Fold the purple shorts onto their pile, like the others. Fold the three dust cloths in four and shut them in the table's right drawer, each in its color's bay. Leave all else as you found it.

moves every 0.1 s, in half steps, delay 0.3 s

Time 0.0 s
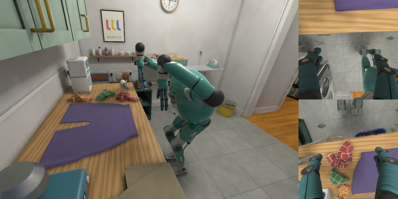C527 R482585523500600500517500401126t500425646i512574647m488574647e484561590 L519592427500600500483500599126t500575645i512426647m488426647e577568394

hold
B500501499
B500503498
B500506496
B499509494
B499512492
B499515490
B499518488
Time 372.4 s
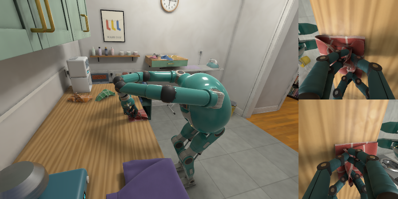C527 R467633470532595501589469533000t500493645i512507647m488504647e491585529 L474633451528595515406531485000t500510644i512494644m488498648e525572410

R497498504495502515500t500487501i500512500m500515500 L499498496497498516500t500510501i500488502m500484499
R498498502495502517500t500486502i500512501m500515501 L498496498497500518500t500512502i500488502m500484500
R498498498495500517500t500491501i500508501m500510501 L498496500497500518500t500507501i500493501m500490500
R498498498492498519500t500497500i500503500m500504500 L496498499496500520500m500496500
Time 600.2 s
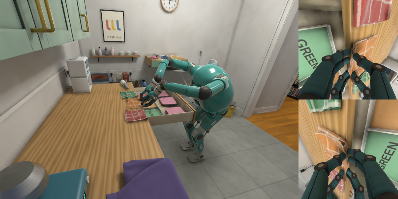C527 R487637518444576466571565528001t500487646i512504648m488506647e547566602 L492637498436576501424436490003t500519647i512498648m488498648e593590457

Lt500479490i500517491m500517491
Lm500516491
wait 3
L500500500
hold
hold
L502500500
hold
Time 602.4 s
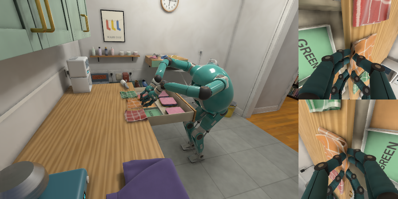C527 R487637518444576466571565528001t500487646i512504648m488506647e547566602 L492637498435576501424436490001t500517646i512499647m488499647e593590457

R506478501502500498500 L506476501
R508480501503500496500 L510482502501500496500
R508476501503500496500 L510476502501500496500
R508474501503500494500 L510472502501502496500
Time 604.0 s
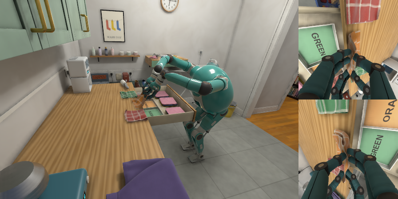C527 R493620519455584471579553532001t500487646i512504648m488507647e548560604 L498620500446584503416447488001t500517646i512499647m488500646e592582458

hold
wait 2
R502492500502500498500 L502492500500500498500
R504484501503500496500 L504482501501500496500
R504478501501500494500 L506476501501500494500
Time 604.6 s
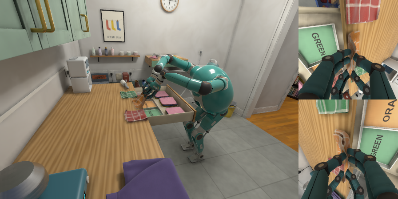C527 R493619519455584471579553532001t500487646i512504648m488507647e549560604 L498619500446584504416447489001t500517646i512499647m488500646e592581458

R504476503501500494500 L506476501500500492500
R506474503503500493500 L506476503500500492500
R507474503503500493500 L507476503500500492500
R511478504503500493500 L510478502501498492500
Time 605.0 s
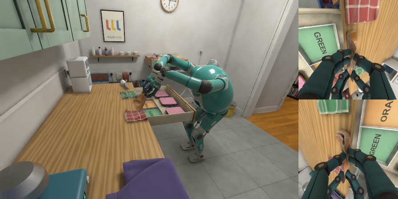C527 R494616519458586472580550532001t500487646i512504648m488507647e549559604 L499616500449586504414450488001t500517646i512499647m488500646e592580459

R511480506504500491500 L511478506502500490500
R514482513504500489500 L512480512500500488500
R513482519504500489500 L512482521501500486500
R509486526504500489500 L509486528503500486500
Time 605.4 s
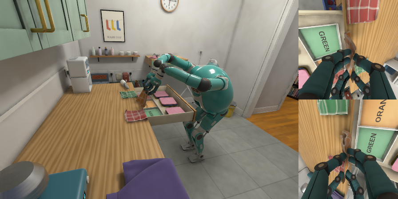C527 R496611520463589474583545534001t500487646i512504648m488507647e550557603 L501610501454589504411455488000t500517646i512499647m488500647e591577461

R504490531504500489500 L504490531502500488500
R498498532504500491500 L498496532501500492500
R492504533503500494500 L492504533501500494500
R487510536503500496500 L487510536
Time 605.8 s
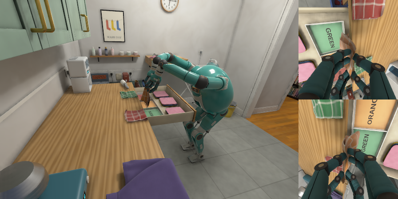C527 R499607525470593477586536535001t500488646i512504648m488507647e550556604 L504607506464593505407464487000t500517646i512499647m488500647e588574465

R487512538501500496500 L487512538498500498500
R486514542501500496500i500481490 L486514540499500496500
R486516544503500496500 L486514544501500496500
R486518544503500496500 L486518544
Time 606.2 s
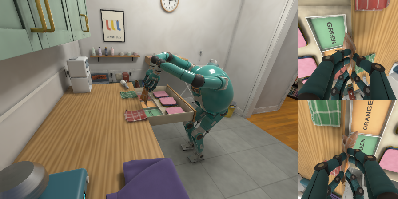C527 R497608533475594479588532536001t500488646i512504648m488507647e548556609 L502608513467594506406468487000t500517646i512499647m488500647e583573472

R486518544 L484518544500500498500
R484518542501500496500 L484518542501500496500
R484516540 L486516540501500496500
R485516536502500498500e498502522 L487516534
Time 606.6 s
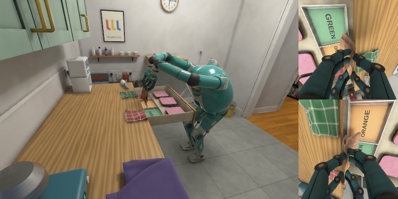C527 R493612543477595480589529536001t500488646i512504648m488507647e546558619 L498612524470595506405471487000t500517646i512499647m488500647e577574482

R485516534502500498500e497504518 L486516532500500498500
R486516530e495508517 L486516530
R484516530500500498500e495510517 L485516528
R485518526500500498500e495510513 L485518526500500500500
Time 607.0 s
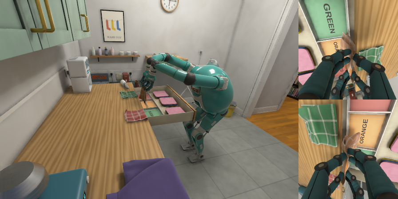C527 R490616551479596481589527536001t500488646i512504648m488507647e545559623 L496615531472596506405473487001t500517646i512499647m488500647e574575488

R487516524500500498500e496508511 L487518524500500498500
R488516522500500498500 L488516522
R486516520 L488514520
R489514516500500498500 L489514516500500498500
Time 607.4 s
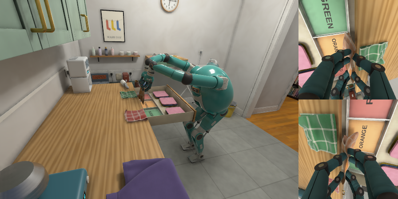C527 R487619557480596481590526536001t500488646i512504648m488507647e544561627 L492619537473596506404474487001t500517645i512499647m488500647e572577495

R489512514 L489512514
R489512514 L491510515
R491510513 L492510511
hold
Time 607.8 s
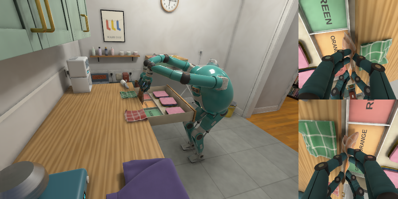C527 R485623561482596481590524536001t500488646i512504648m488507647e543563629 L490622541475597507404476487001t500517645i512499647m488500647e570579502

L500502500
R500500500 L500500500
hold
hold
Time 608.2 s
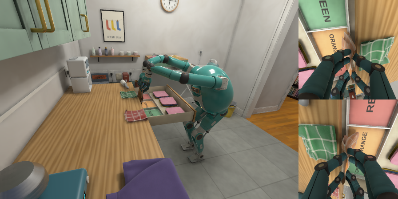C527 R483624563482596481590524536001t500488646i512504648m488507647e543564630 L488624543475596507404476487001t500517645i512499647m488500647e569579506

hold
hold
hold
hold
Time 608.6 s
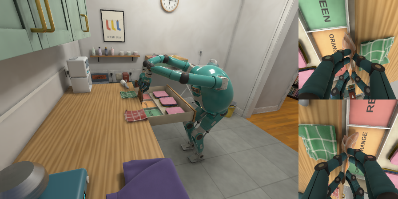C527 R483624563482596481590524536001t500488646i512504648m488507647e543564630 L488624543475596507404476487001t500517645i512499647m488500647e569579506

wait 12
L500502500
R498504500 L498504500
R496510499 L496508501
R494512499 L493512503
R492512499500502502500 L491514502500500502500
R494514499499502504500 L492516500
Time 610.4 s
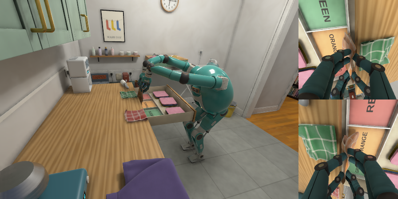C527 R483625563482596481590524536001t500488646i512504648m488507647e543565630 L488624543475596507404476487001t500517645i512499647m488500647e569580506

R496518499 L494516501500500502500
R496518499500500502500 L494518501500498502500
R496520499 L496520501499498504500
R498522500499500504500 L498522500
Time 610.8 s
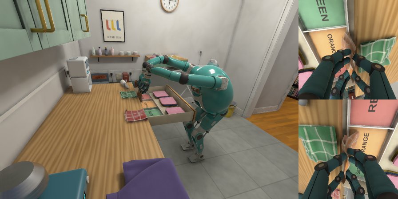C527 R482627562480596481590526536001t500488646i512504648m488507647e542566630 L487628544474596507404475487001t500517645i512499647m488500647e569581508

R500524500 L500524500502500502500
R500524502 L500524500
R500526502500500502500 L500524500500502502500
R506524501497500504500 L504524501499500504500
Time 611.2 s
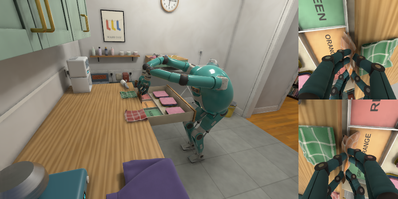C527 R481632562478596481589527536001t500488646i512504648m488507647e542568630 L486632544472596506405473487001t500517645i512499647m488500647e569584507

R514522503497500504500 L509522504499500504500
R519520506497500504500 L519522506499500504500
R523520506499500506500 L523522506499500504500
R525518507499500506500 L526520505499500506500
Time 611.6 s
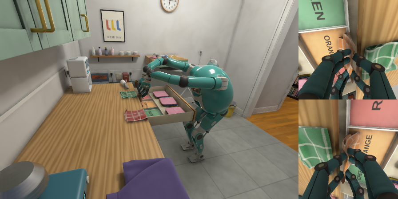C527 R481637563477595480589529535001t500488646i512504648m488507647e541570632 L486637544470595506405471487001t500517645i512499647m488500647e569587504

R525516507497500504500 L526518505e508500469
R523516506497500504500 L524518504499500504500
R523518506499500504500e506488513 L523516506499500504500
R526518505499500504500 L525518507501500504500
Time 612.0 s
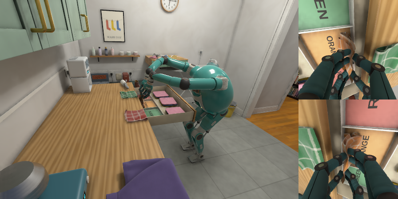C527 R486642564473594479588533535001t500488646i512504648m488507647e542569637 L491642545466594505406467487001t500517646i512499647m488500647e570589497

R526520505497500504500 L525518507501500504500
R523520506497500504500 L525520507499500504500
R521520506499500504500 L521520506499500504500
R521520506499500504500 L521520506499500504500
